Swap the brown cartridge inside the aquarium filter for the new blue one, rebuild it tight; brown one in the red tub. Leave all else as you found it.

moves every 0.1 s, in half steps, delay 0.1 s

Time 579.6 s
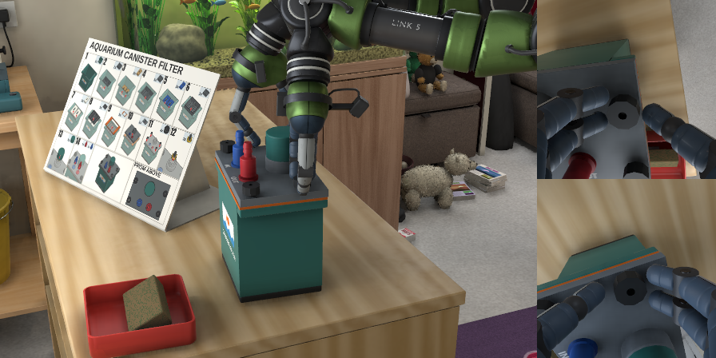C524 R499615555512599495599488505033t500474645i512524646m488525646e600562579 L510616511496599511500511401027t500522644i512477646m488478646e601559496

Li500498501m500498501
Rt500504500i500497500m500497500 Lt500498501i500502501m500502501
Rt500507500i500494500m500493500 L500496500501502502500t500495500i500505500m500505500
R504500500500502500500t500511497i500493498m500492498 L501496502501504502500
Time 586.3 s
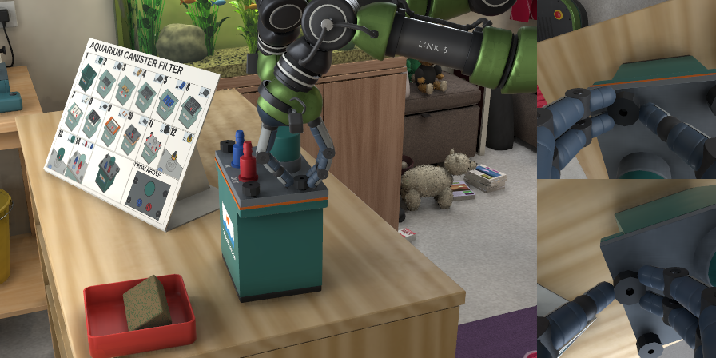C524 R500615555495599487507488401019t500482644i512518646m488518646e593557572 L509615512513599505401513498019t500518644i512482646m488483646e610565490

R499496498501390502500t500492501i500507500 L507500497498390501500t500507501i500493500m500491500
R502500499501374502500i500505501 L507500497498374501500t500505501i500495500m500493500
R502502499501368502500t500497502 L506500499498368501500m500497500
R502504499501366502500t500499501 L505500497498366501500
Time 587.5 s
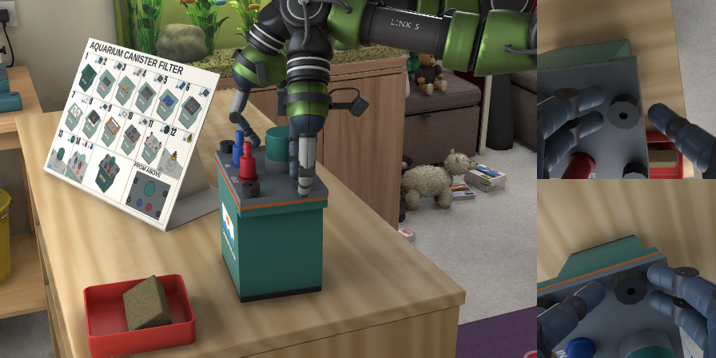C524 R499615555512599495599488505033t500474645i512525646m488525646e600563579 L511616512496599511500511401034t500526645i512475646m488475647e601559496

Rt500504500i500496500m500497500 Lt500497500i500503500m500504500
R503500501500502500500t500507500i500493500m500493500 L500494500501502502500t500493500i500507500m500507500
R503500501500506500500t500511497i500492498m500492498 L501496502501506502500t500490497i500508498m500508498
R503500501500512500500t500502500i500498500m500498500 L501496502500512500500t500499500i500502500m500503500
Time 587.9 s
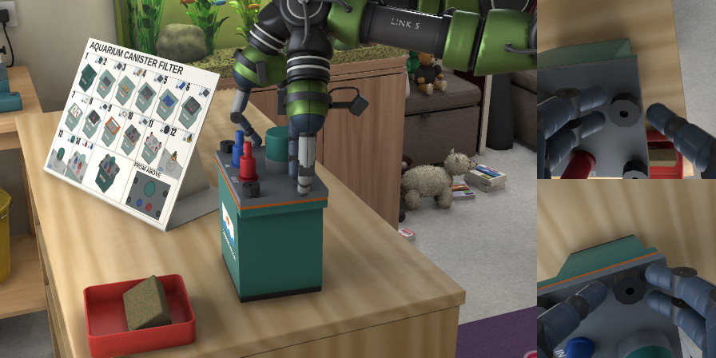C524 R499615555512599495599488505025t500479645i512521646m488521646e600562579 L510615512495599512499512401026t500522645i512478646m488479647e601559496

R504500500500526500500t500504501m500496501 L503500501500524500500t500497501i500504501m500504500
R505500502500540500500t500507498i500493498m500494499 L502500499500540500500t500504502i500502501
R505500502500570500500t500523489i500481493m500482493 L502502499500570500500i500504501m500504501
R508500503500596500500t500529483i500475489m500477489 L500502500500598500500t500489496i500507497m500508497
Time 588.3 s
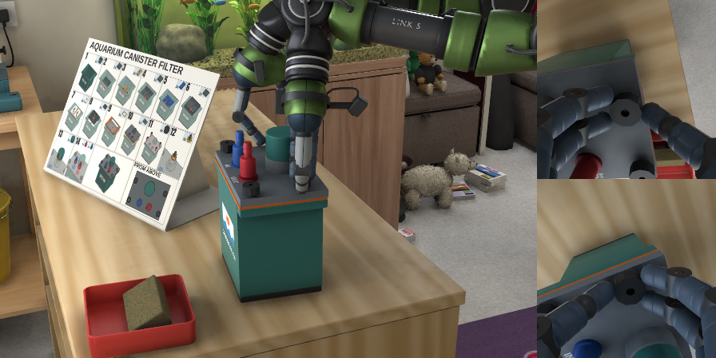C524 R499615555512599493599488490017t500483645i512518646m488517646e600562578 L510615512498599512485512402021t500521646i512482647m488483646e603561495

R507498501501618502500t500526485i500479491m500480491 L502502499500618500500t500476489i500516493m500516493
R507494501501626502500t500527484i500478490m500478490 L502500499501626502500t500469484i500522490m500521490
R506490499501630502500t500528483i500476489m500476489 L502500499501630502500t500471484i500523489m500520490
R504486498500630504500t500529482i500475488m500476488 L503498501501630502500t500470483i500526487m500522489
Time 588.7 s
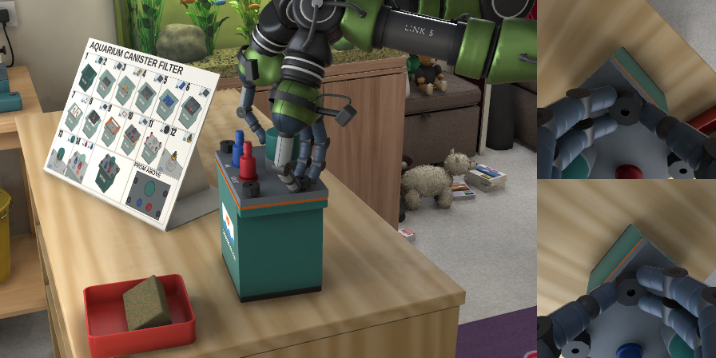C524 R500616555506599487575487435013t500486643i512516645m488516645e598561575 L509616512506599512431513429014t500517644i512484646m488487645e608564493

R501482497500632504500m500475488 L503498501501630502500
R498478496499624507500t500530482i500475488 L503498501501624502500i500527487m500522489
R496476497499592507500t500531481i500474487m500474487 L502496499501590502500
R496476495i500473487 L501496497501552502500
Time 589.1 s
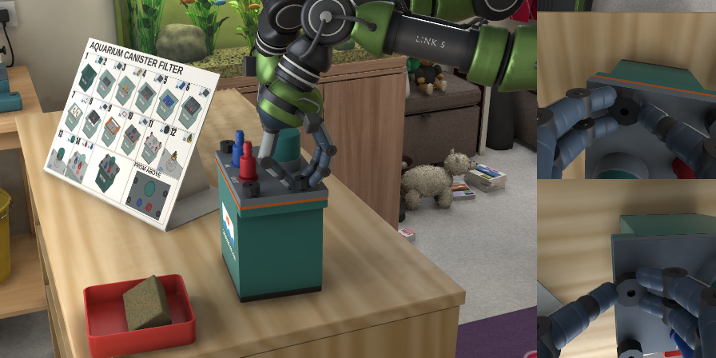C524 R500616556497599487515487402013t500486643i512516645m488516645e593557573 L510616513513599505401514491014t500516643i512484646m488487645e610565490

hold
R494476496498506505500
hold
hold
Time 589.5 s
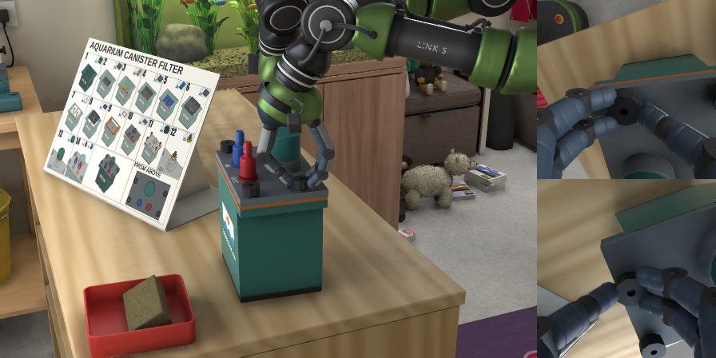C524 R501616556494599488500488401013t500486643i512516645m488516645e592556572 L510616513513599503401513505013t500516643i512484646m488487645e610565490

L506498499
hold
L506500499500500500500
hold
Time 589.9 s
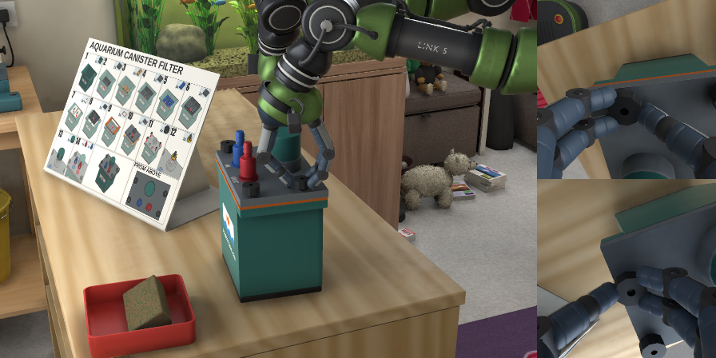C524 R501616556495599488500488401013t500486643i512516645m488516645e592556572 L510616513513599503401513506013t500516643i512484646m488487645e610565490

hold
L506498499
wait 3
R491478495499498507500t500519490i500483493m500483493 L504498498500498500500t500482492i500517493m500513495
R491478495499494507500t500503499i500497499m500497499 L503496496500492500500t500497499i500503499m500502499
R491480495499482507500t500499500i500501500m500501500 L503496496500480500500t500501500i500499500m500499500
R492482497498466505500t500498500i500502500m500503500 L503496496501464502500t500502500i500498500m500498500
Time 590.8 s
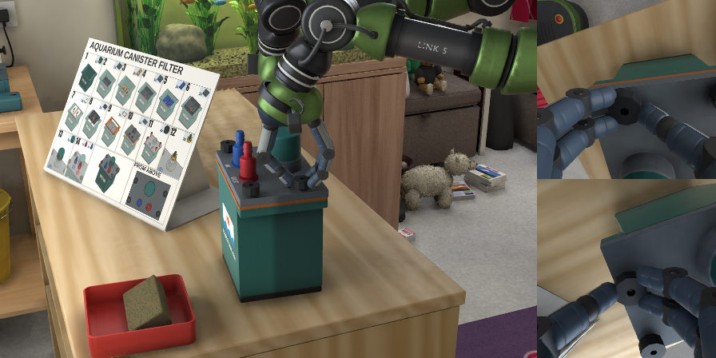C524 R501616555495599488502488401015t500484643i512517645m488516646e592556572 L510616513513599504401513504016t500518644i512483646m488486645e610565490

R494488496500432504500t500497500i500503500m500504500 L503498496500432500500t500502500i500497500m500498500
R496492497499402503500t500495500i500504500m500505500 L505500496500402500500t500505500i500494500m500493500
R499498498501380502500t500493501i500505500m500506500 L505500496500380500500t500507501i500494500m500491500
R500500500501370502500t500492502m500505501 L505500497498370501500t500507501m500491500
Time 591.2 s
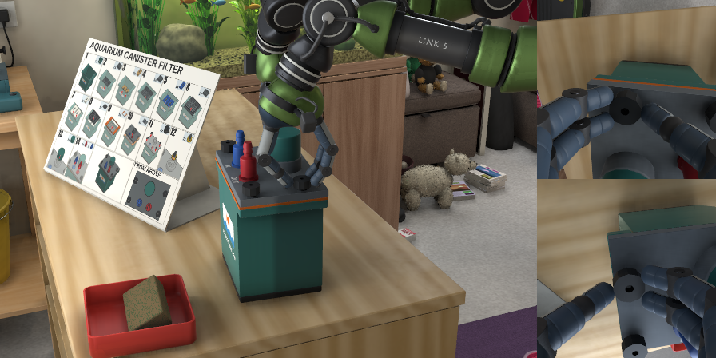C524 R500615555500599486538487408024t500480643i512521646m488521646e596559574 L510616512511599509406514467025t500522644i512479646m488481646e609565491

R503506501503368501500t500495502i500503501 L505500497496366502500t500503501m500495500
R503506501501366502500 L506500499496366502500m500499501
R502506499501366502500 L506498499496366502500
R501502497501372502500 L504496500497372504500
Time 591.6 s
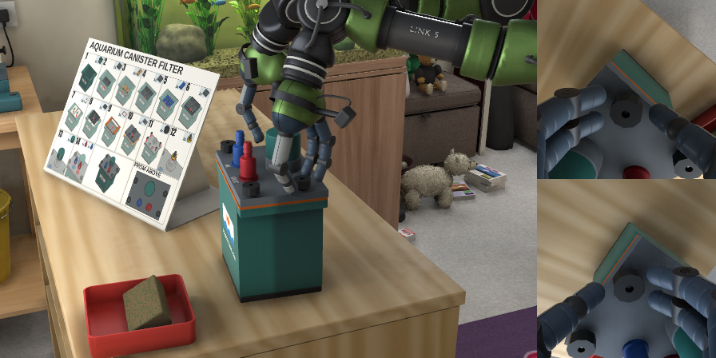C524 R500615555509599490589487457034t500474645i512525647m488525646e600562577 L510615512502599514452513413034t500526645i512476646m488475646e605562494

R501500497499408503500 L502494499497406504500
R502500499499448503500
hold
hold
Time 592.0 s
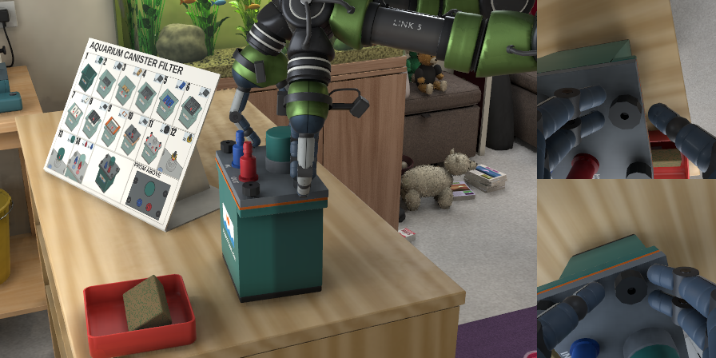C524 R499615555512599495599488504034t500474646i512525647m488525647e600563579 L510616512495599511499511401033t500526645i512476646m488475647e602560496

R504500500500498500500
hold
hold
hold
hold
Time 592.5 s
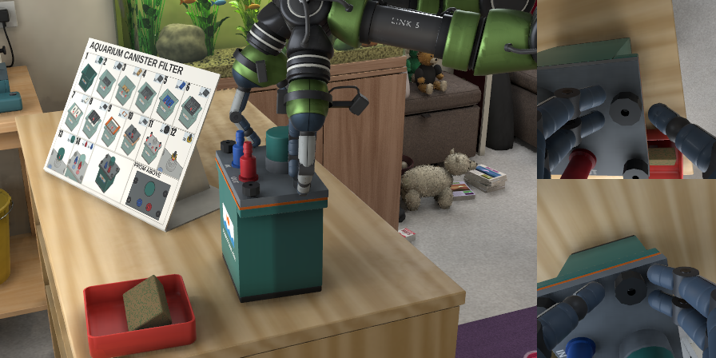C524 R499615555512599495599488505034t500474646i512525647m488525647e600562579 L510615512495599511500511401033t500526645i512476646m488475647e601559496

L502498499
L504500498
L506500499
hold
hold
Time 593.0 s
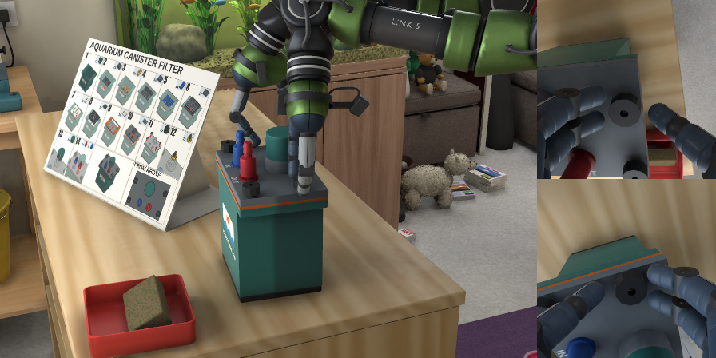C524 R499615555512599495599488505034t500474646i512525647m488525647e600562579 L511616512495599511500511401033t500526645i512476646m488475647e602560496

L502498499500500500500
hold
hold
Rt500505500i500495500m500495500 Lt500493501i500507501m500506500
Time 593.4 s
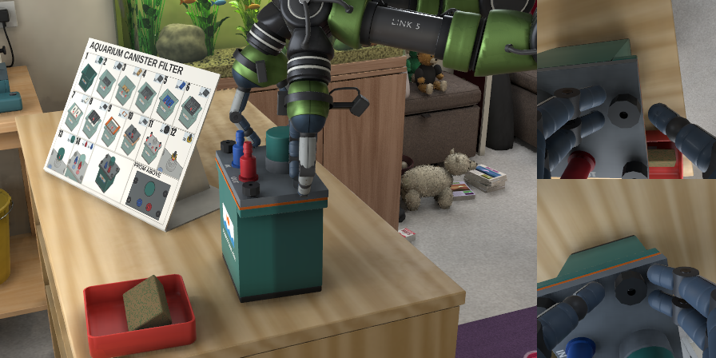C524 R499615555512599495599488505034t500474646i512525647m488525647e600562579 L511616511496599511500511401033t500526645i512476646m488475647e602560496

R504500498500502500500 L502496499501502502500t500490501i500509501
R505500497500506500500t500505500i500495500m500495500 L502496499501506502500t500495500i500505500
R506500499500514500500t500505500i500495500m500495500 L502498499501512502500t500495500i500505500m500506500
R504502500500526500500t500505500i500495500m500495500 L502498499500524500500t500494497i500505498m500504498
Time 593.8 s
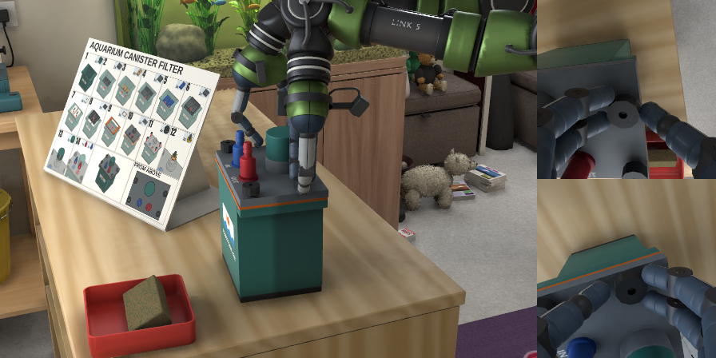C524 R499615555512599495599488502023t500479646i512520647m488519647e600563579 L511616511496599512497512401021t500519646i512482647m488481647e602560496

R503502501500540500500t500504499i500497499m500497499 L502500499500540500500t500486494i500511496m500510496
R503500501500568500500t500515493i500488495m500489495 L500500500500570500500t500481491i500515494m500513494
R504498503500596500500t500523488i500481492m500481492 L500502500500598500500t500483492i500513495m500513495
R504496503501618502500t500523488i500480492m500481492 L501500502502618499500t500480491i500515494m500515494
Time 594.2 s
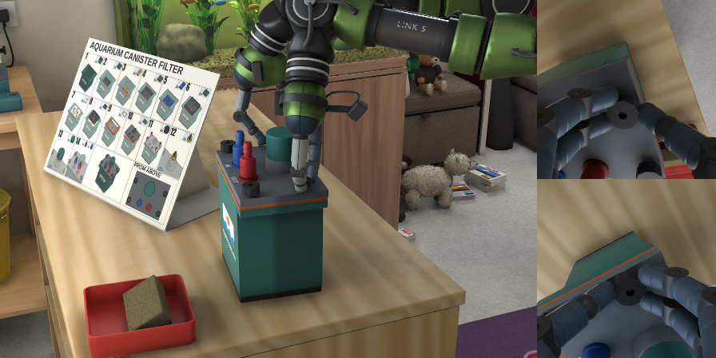C524 R500616555511599492597487479016t500484644i512517646m488516646e600562578 L510616511499599513474512404015t500516644i512485646m488483646e603561495

R504492503501626502500t500526485i500477490m500478490 L502500504501626502500t500477489i500518493m500518493
R503488501502630504500t500527484i500477489 L503500505501630502500t500474486i500520491m500521491
R502486499500630504500m500478490 L503500505501630502500
R501480497501632506500i500476489m500477489 L503500507503632501500t500474487i500518492m500519492
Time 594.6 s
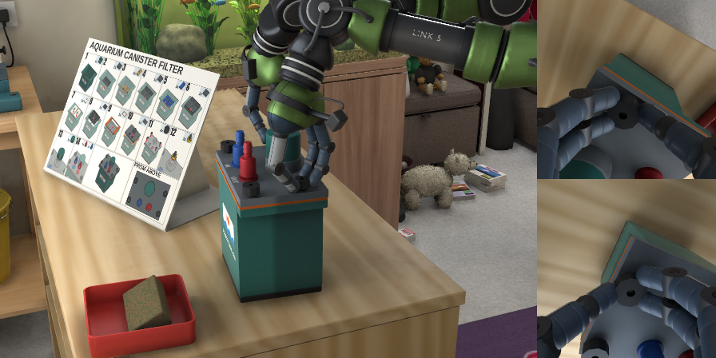C524 R500616555503599486555487417013t500485643i512516645m488515645e597560575 L510616511509599510414513450013t500516644i512486646m488485645e609564492

R498476496499624507500t500528483i500475488m500476488 L503498507503624501500t500475487
R496476495499592507500t500530483i500474488m500475488 L505498506503592501500
R494474496m500476488 Lt500478490i500515493m500515494
Rt500527485 Lt500480490
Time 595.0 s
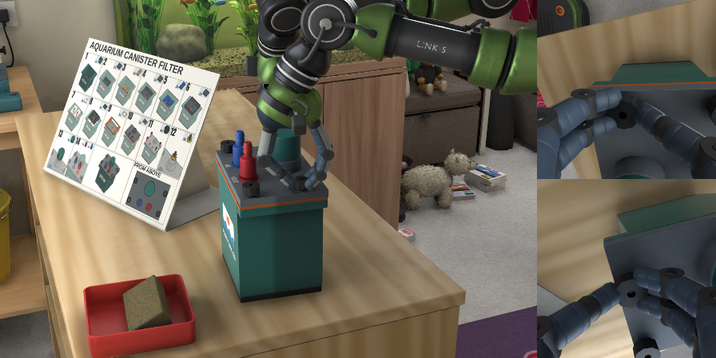C524 R501616556495599488502488401009t500487642i512514645m488514645e592556572 L509616512513599504401513502010t500514643i512487645m488486645e610565489

Lt500480491i500515494m500515494
Lt500481491i500514494m500515494
Rt500524487i500478490m500477490 Lt500481492i500514494m500514494
Rt500520491i500482492m500481492 L507498501500500500500i500514494
Rt500517492i500484493m500483493
hold
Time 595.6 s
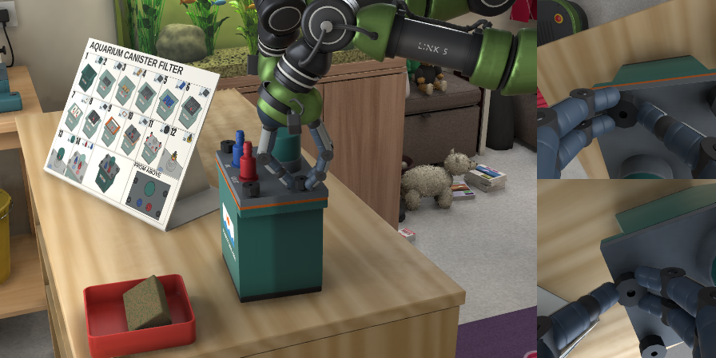C524 R501616555495599488500488401012t500486643i512515646m488515646e592556572 L509616512513599504401513505013t500516644i512486646m488485646e610565489

Rt500518492
Rt500512496i500490496m500489496 Lt500488495i500509496m500509496
R492476497497498508500t500502499i500498499m500498499 L508500503500498500500t500498499i500502499m500502499
R492476497499492507500t500499500i500501500m500501500 L506500504500490500500t500501500i500499500m500499500
R494478496499478507500t500498500i500502500m500502500 L506502504500478500500t500502500i500498500m500497500
R494482496498456505500t500497500i500503500m500503500 L507502501502454499500t500503500i500496500m500496500
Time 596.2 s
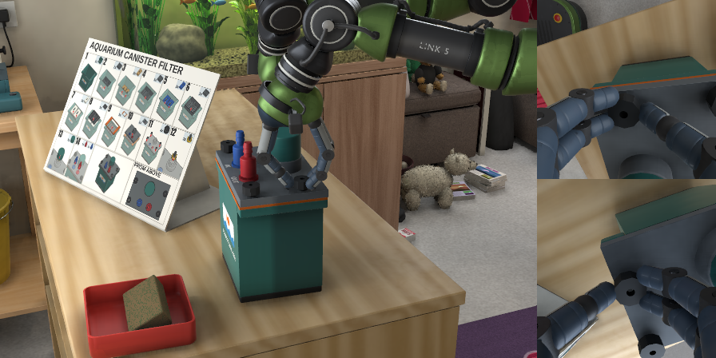C524 R501615555495599488504488401018t500483644i512518646m488517646e592556572 L510616512512599504401512501018t500518645i512485646m488483646e610565489

R495488498499422503500t500494500i500506500m500507500 L507502501501422497500t500506500i500492500m500494500
R497494499499394503500t500492501i500507500m500507500 L508502498499394498500t500508500i500490500m500493500
R497498499501376502500t500492501 L505502497498376501500t500508500
R500504500501370502500t500496501 L505502496496368502500t500503500i500496500
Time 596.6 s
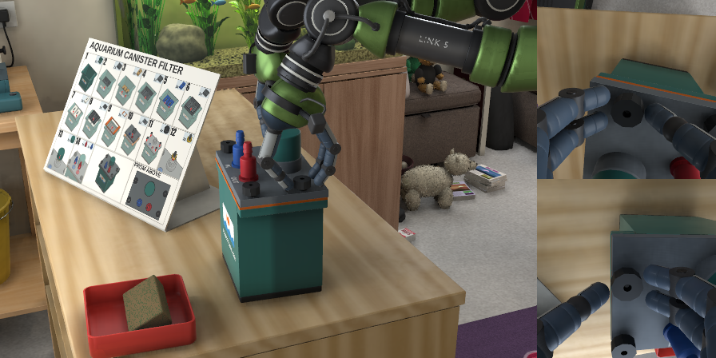C524 R500615555500599486543487410030t500476644i512523646m488523646e595558573 L510616512511599510408514463030t500524645i512477646m488477646e610565490

R502506499502368499500 L506502495496366502500t500501501
R504508500502366499500 L507504497498366501500
R502504499501366502500 L506500499498366501500
R502502499499382503500 L502496499498380501500
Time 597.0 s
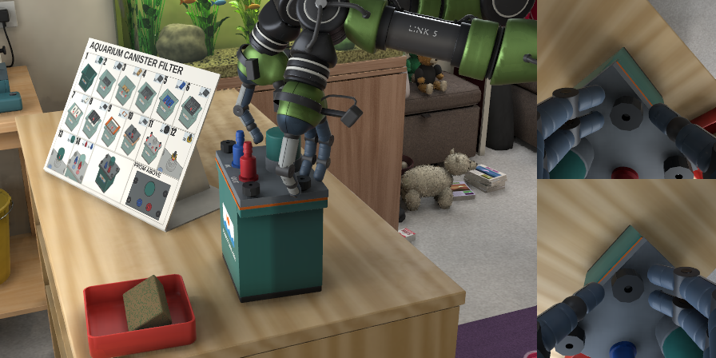C524 R500615554511599492595487470034t500474645i512525646m488525646e600562577 L511616512500599514465513407035t500527645i512475646m488475646e605562494

R500500500499420503500 L502494499496418502500
R502500499499458503500
R503500501
R504500500
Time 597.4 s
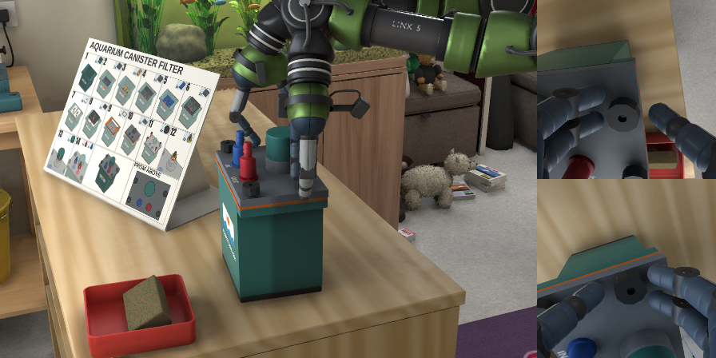C524 R499615555512599495599488505034t500474645i512525646m488525646e600563579 L511616511496599511500511401035t500527645i512475646m488475646e602560496

hold
Rt500502500i500498500m500498500 Lt500498500i500502500m500502500
Rt500510500i500490500m500490500 Lt500490500i500510500m500510500
R504502500500502500500t500508498i500494499m500494499 L501496502501502502500t500492498i500505499m500506499
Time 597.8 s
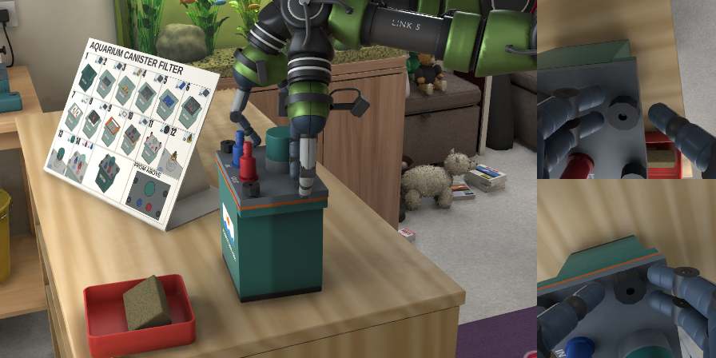C524 R499615555512599495599488505030t500476645i512523646m488523646e600563579 L511616511496599511500511401030t500524645i512477646m488477646e602560496

R504502500500506500500t500501500i500499500m500499500 L501496502501506502500t500499500i500501500m500501500
R504502500500512500500t500504500i500496500m500499500 L503496501501512502500t500496500i500504500m500504500
R504500500500522500500t500515495i500488496m500487496 L502498499501522502500t500502501i500503501m500503501
R504500500500536500500t500531483i500475489m500474489 L504500498500536500500
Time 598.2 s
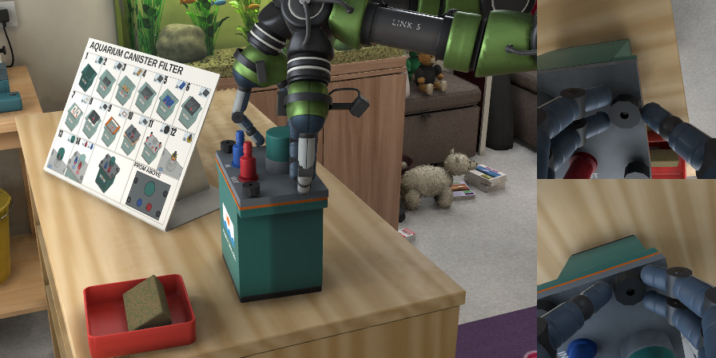C524 R500616555512599494599488500017t500483644i512517646m488518646e600563579 L511616512496599512495512401020t500519645i512482646m488482646e602560496

R505500502500562500500t500536475i500469483m500468483 L502500499500562500500t500494498i500504499m500504499
R505498502500592500500t500531481i500474488m500474487 L502500499500592500500t500480492i500512495m500513495
R507496501500614500500t500531481i500473487m500472486 L502502499502614499500t500470485i500520491m500521490
R507492501501626502500t500532480i500472486m500471485 L503500501502626499500t500469482i500523489m500524488
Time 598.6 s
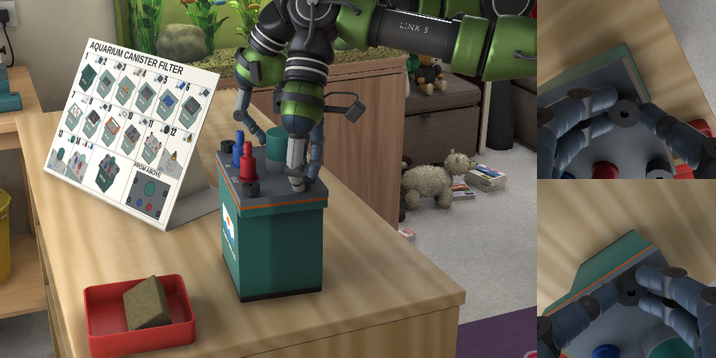C524 R500616555510599489590487459013t500486643i512515645m488516645e600562577 L510616511502599513455512412014t500516644i512485645m488485646e606562494

R506490499502630504500 L502500504500630500500t500469482i500523489m500525488
R504486498500630504500 L502500504501630502500t500471484i500522490m500524489
R501482497500630504500 L503498505501630502500t500472485m500523489
R498478496499628507500 L503498505503628501500i500521490
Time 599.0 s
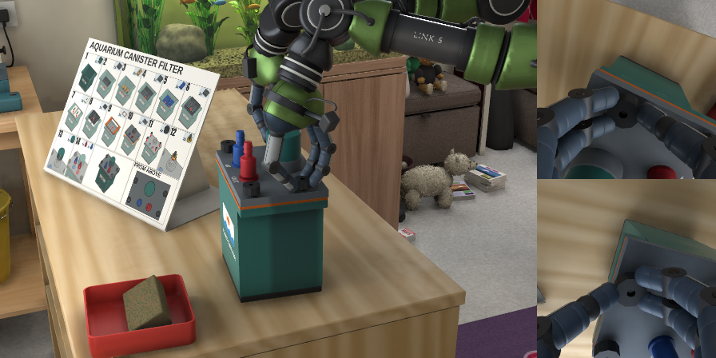C524 R500616556501599486542487410012t500486643i512515645m488516645e596559574 L510616512511599508408513463013t500516644i512486645m488485646e609565491

R496476495499600507500 L503498505501598502500
Rt500531481m500471486 L504498503502560504500
R493476495499526507500 Lt500473486m500522490
Lt500476488i500518492m500520491
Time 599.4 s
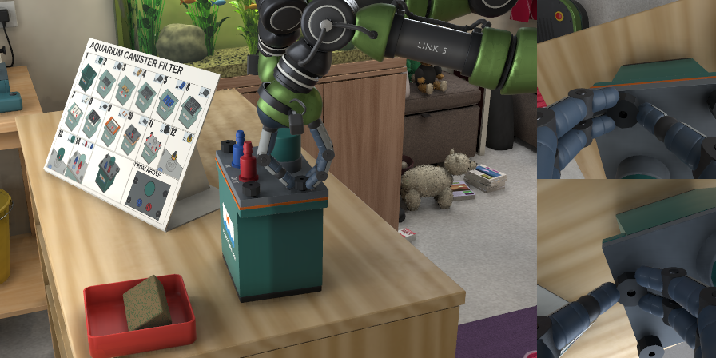C524 R501616556495599488501488401012t500486643i512515645m488516645e592556572 L509616512513599504401512504013t500516644i512486645m488485646e610565489

L505498502502502499500t500473486i500520491m500522490
hold
hold
R491478495499498507500t500520490i500483493m500482492 L505498502500498500500t500483493i500513495m500513495
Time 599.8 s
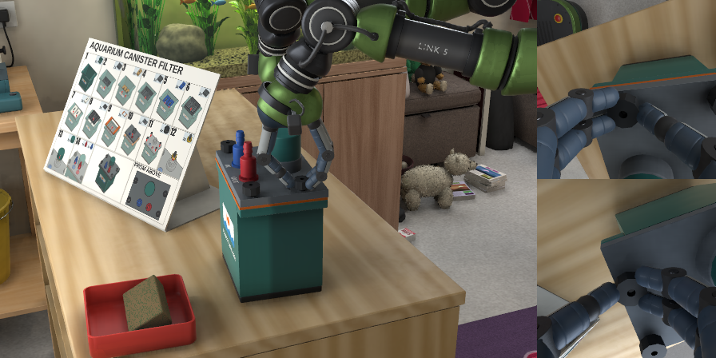C524 R501616556495599488500488401012t500486643i512515645m488516645e592556572 L509616512513599504401513505013t500516644i512486645m488485646e610565489

R491478495499494507500t500504499i500497499m500497499 L505498502500494500500t500497499i500502499m500502499
R491478495499482507500t500499500i500501500m500501500 L505498502500482500500t500501500i500499500m500499500
R492480497498464505500t500498500i500502500m500502500 L504498500500464500500t500502500i500498500m500498500
R492486497498432505500t500498500i500503500m500503500 L506500499500432500500t500503500i500496500m500497500
